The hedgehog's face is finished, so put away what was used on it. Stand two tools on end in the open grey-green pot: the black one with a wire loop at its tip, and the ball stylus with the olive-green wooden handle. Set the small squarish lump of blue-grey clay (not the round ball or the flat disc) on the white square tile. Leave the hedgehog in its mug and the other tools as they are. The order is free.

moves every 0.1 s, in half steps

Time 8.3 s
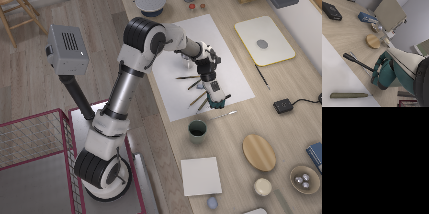C560 R541767402484597481555493417000t518535606i520552608m506544564r490542557e479650393

R489428484483492533500
R485434477482492531500
R481438471480492530500
R478440466480494530500
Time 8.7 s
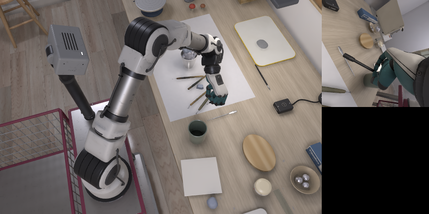C560 R537753397465588467561495421000t518535606i520552608m506544564r490542557e481645388

R475444464479494532500
R471452459479492532500
R468456452479492529500
R469462447479494529500
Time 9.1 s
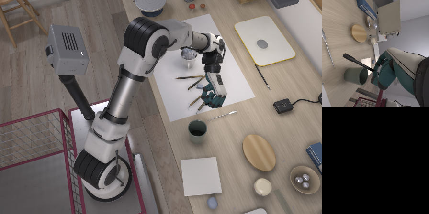C560 R530743387449572453566497425000t518535606i520552608m506544564r490542557e481642384

R466466442477494531500
R464470444477494528500
R462474447475492527500e504494491
R465478449475492527500
